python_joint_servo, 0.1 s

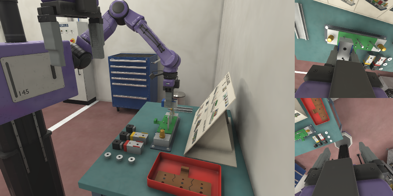R joints 145 23 60 83 99 117 -171, 478 -105 424, 0 0 -100, 0 -100 0, 94. L joints 150 33 -6 102 -20 -54 26, 478 415 135, 0 0 -100, 18 -98 0, 38. Torso joints 798. Base. Camera 773 -366 468, -44 82 -35, 88 47 -2
right.servo_j([2.525, 0.409, 1.053, 1.443, 1.727, 2.043, -2.988])
right.gripper.move(0.094)
left.servo_j([2.610, 0.576, -0.104, 1.775, -0.357, -0.944, 0.462])
left.gripper.move(0.038)
torso.move(0.798)
base.move(0.000, 0.000, 0.000)

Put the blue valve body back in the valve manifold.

left.servo_j([2.582, 0.586, -0.099, 1.774, -0.383, -0.915, 0.464])
left.gripper.move(0.032)
